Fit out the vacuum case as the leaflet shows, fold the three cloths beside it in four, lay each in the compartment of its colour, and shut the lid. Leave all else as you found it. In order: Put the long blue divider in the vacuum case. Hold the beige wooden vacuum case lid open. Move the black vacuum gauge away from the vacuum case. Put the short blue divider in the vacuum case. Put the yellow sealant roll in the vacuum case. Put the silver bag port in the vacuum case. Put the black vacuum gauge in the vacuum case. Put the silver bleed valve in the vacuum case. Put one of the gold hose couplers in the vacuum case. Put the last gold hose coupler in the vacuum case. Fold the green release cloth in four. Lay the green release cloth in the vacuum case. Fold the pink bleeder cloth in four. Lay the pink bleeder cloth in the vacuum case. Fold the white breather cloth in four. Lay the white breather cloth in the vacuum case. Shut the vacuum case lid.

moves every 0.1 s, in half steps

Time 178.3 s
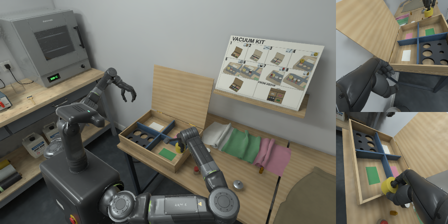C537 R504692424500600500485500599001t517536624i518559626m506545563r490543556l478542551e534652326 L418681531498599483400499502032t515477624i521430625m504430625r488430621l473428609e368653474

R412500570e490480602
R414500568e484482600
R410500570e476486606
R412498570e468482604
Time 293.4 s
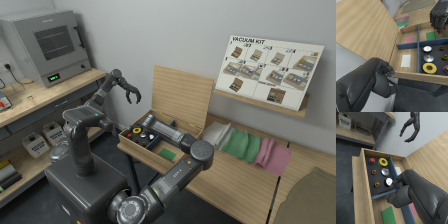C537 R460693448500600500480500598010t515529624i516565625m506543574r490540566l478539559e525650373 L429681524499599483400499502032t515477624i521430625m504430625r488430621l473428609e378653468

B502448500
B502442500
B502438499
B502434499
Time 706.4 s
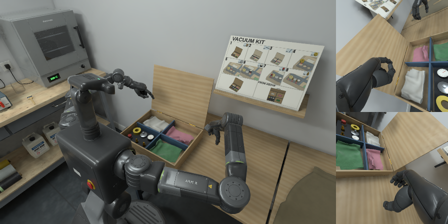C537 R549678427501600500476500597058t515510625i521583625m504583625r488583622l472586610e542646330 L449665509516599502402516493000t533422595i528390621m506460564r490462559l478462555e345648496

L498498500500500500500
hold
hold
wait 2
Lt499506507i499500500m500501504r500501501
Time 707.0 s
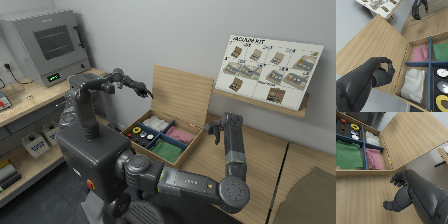C537 R549678427500600500476500597058t515510625i521583625m504583625r488583622l472586610e542646330 L449665509516599502402516493000t533422595i528390621m506460564r490462559l478462555e345648496

Lt497527523i497501502m500500524r500505511l501502503
Lt490562531i494503502m499474553r499491546l501503526
Lt485576522i494504502m499441555r497457561l498480550
Lt486562508m499442537r498429549l493441546
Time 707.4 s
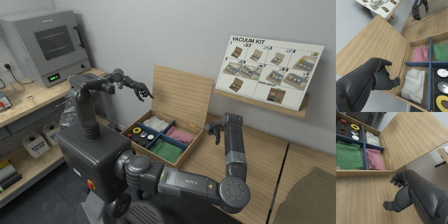C537 R549678427500600500476500597058t515510625i521583625m504583625r488583622l472586610e542646330 L449665509516599502402516493042t525474626i523395624m505440615r489457602l479466581e345648496

Lt490537497m499461510r498437520l492436524
Lt495517496m500480500l497453500
Li500496499r500489498l499480493
hold
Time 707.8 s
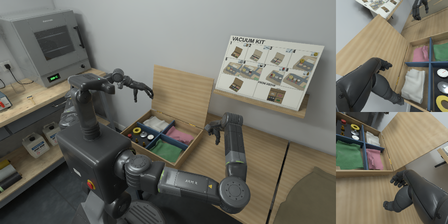C537 R549678427500600500476500597058t515510625i521583625m504583625r488583622l472586610e542646330 L449665509516599502402516493096t515511623i521398625m504395625r487395622l472400604e345648496

Lm500498500l500495498
hold
hold
hold
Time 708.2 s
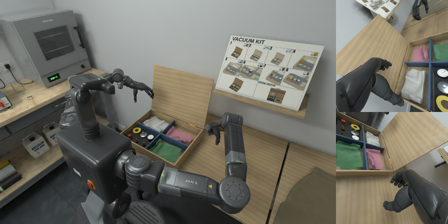C537 R549678427500600500476500597058t515510625i521583625m504583625r488583622l472586610e542646330 L449665509516599502402516493096t515512623i521394624m504393625r488394622l472397603e345648496

hold
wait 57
L488492516488494496500t500493501i500505501m500503500r500502500l500502501
L478484532474488492500t500487501i500511501m500508500r500507500l500506503
L474482542468486490500t500484501i500515501m500512500r500511500l500510505
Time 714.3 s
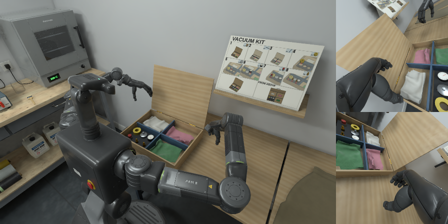C537 R549678426500600500476500597058t515510625i521583625m504583625r488583622l472586610e542646330 L447663513520598491403518486088t515503624i521403625m504399625r488398622l473402606e344648496

L474482542468486490500t500486501i500512500m500512500r500511500l500511504
L474482542470486490500t500487500i500512500m500512500r500511500l500512503
L474482542470484490500t500494500i500511500m500512500r500511500l500508501
L476484542470484490500t500495500i500505500m500512500r500511500l500505500
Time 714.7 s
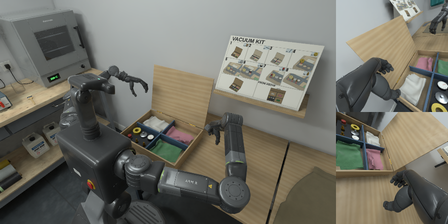C537 R549678427501600500476500597058t515510625i521583625m504583625r488583622l472586610e542646330 L442660521528592472406520471059t515490624i521418625m504414625r488413622l473416609e342650495

L476484542470486490500t500497500i500504500m500505500r500504500
L476482540468486490500t501500500i500501500m499500500r500505500l500501500
L476484538468486490500t501493500i500505500m500500499
L474484540470484490500t500499500i500501500m500502500r500502500
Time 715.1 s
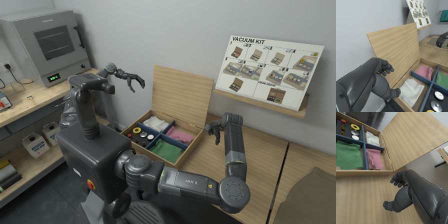C537 R549678427501600500476500597058t515510625i521583625m504583625r488583622l472586610e542646330 L438656530538581456412519457052t516486624i521421625m504417625r488419622l472417609e343651495

L474484540470484490500t500494500i500503500r500501500
L474482538470486490500t499502500i500498500
L478484536470486490500
L492486534468484490500i500498500
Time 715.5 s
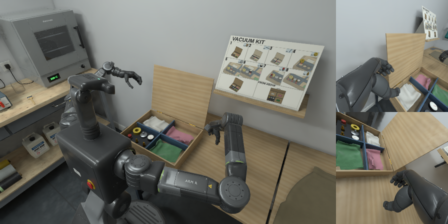C537 R549678427501600500476500597058t515510625i521583625m504583625r488583622l472586610e542646330 L434653538549566444418514444052t515486624i521420625m504419625r488419622l472417609e344652495

L506490532468484490500t500501500e518498508
L514492532468486490500
L514490532468484490500
L514492530468484490500
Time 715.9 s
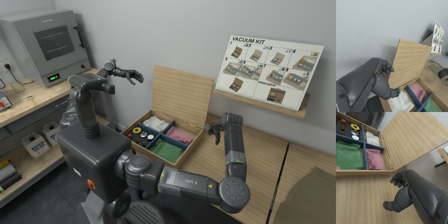C537 R549678427501600500476500597058t515510625i521583625m504583625r488583622l472586610e542646330 L437650544560548436426504433052t515487624i521420625m504419625r488419622l472417609e348652497

L512492530468484490500
L514490532466484490500
L514490530468484490500
L514490530468484488500
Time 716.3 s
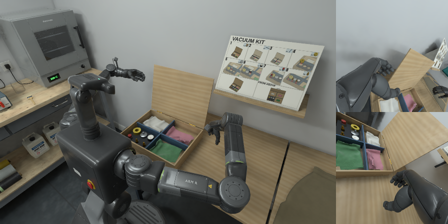C537 R549678427501600500476500597058t515510625i521583625m504583625r488583622l472586610e542646330 L441648551570528434434492426052t515487624i521420625m504419625r488419622l472417609e353653498

L512492528468484490500
L514492528468484490500
L514492528470486490500
L522494520478490492500
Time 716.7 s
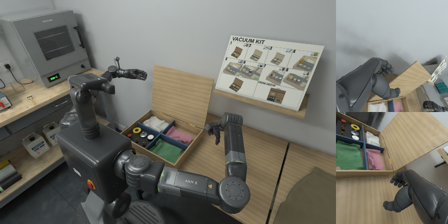C537 R549678427501600500476500597058t515510625i521583625m504583625r488583622l472586610e542646330 L444646558578508438440479422052t515487624i521420625m504419625r488419622l472417609e357655499

L528494512488494496500
L532494506492496498500
L532494506492496498500
L532492506494496498500
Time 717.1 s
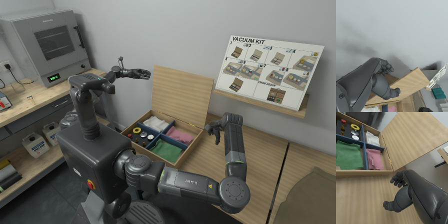C537 R549678427501600500476500597058t515510625i521583625m504583625r488583622l472586610e542646330 L451645560580503440442475422052t515487624i521420625m504419625r488419622l472417609e363654500

L528492508494496498500
L518494504
hold
hold
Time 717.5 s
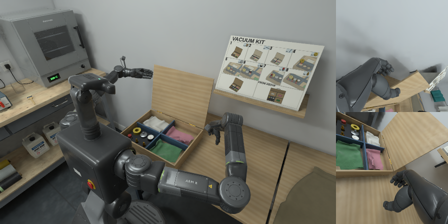C537 R549678427500600500476500597058t515510625i521583625m504583625r488583622l472586610e542646330 L455644561581501441443474422052t515487624i521420625m504419625r488419622l472417609e367654500

hold
hold
hold
L502498494
L506498492
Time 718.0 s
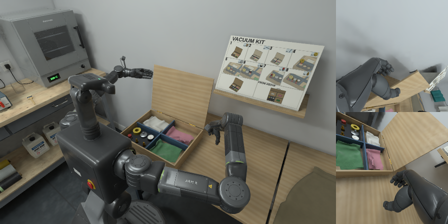C537 R549678427501600500476500597058t515510625i521583625m504583625r488583622l472586610e542646330 L455645560581501441443474422052t515487624i521420625m504419625r488419622l472417609e367654500

L508498490
L508498492
L508498492e498498500
L510498490e496498500
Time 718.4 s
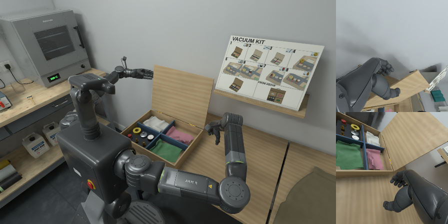C537 R549678427501600500476500597058t515510625i521583625m504583625r488583622l472586610e542646330 L457645559581501441443474422052t515487624i521420625m504419625r488419622l472417609e366654500

L508496490e496500500
L508498492e500502498
L508498492e500502498
L508498492
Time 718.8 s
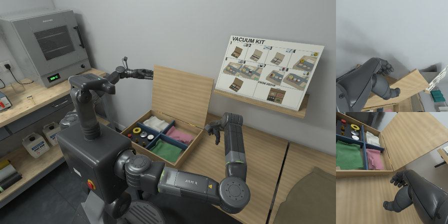C537 R549678427501600500476500597058t515510625i521583625m504583625r488583622l472586610e542646330 L459645557581501441443474422052t515487624i521420625m504419625r488419622l472417609e366654500

L508498492
L508498492
L508498490
L508498490
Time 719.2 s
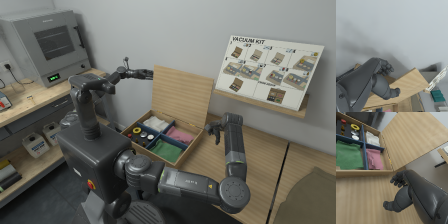C537 R549678427501600500476500597058t515510625i521583625m504583625r488583622l472586610e542646330 L461645556581501441443474422052t515487624i521420625m504419625r488419622l472417609e366655500

L508498492
L508496492
L508496492
L508498492
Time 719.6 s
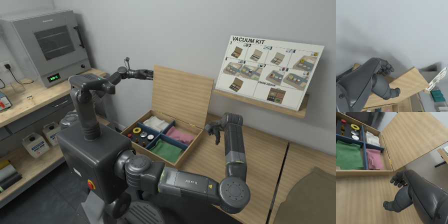C537 R549678427501600500476500597058t515510625i521583625m504583625r488583622l472586610e542646330 L463645554581501441443474422052t515487624i521420625m504419625r488419622l472417609e366655500

L508498490
L508498490
L508498492
L508498492
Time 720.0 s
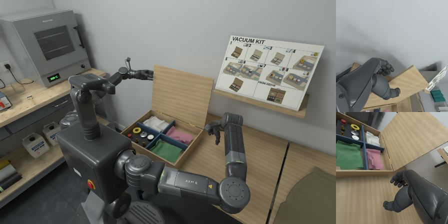C537 R549678427501600500476500597058t515510625i521583625m504583625r488583622l472586610e542646330 L465645553581501441443474422052t515487624i521420625m504419625r488419622l472417609e366656500

L508498490
L508498490
L506498492
hold
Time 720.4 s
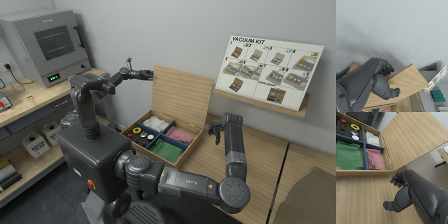C537 R549678427501600500476500597058t515510625i521583625m504583625r488583622l472586610e542646330 L467645551581501441443474422052t515487624i521420625m504419625r488419622l472417609e366656500

hold
hold
Lt500496500i500504500m500504500r500504500l500504500
Lt500495500i500505500m500505500r500505500l500505500
Lt500495500i500505500m500505500r500505500l500505500
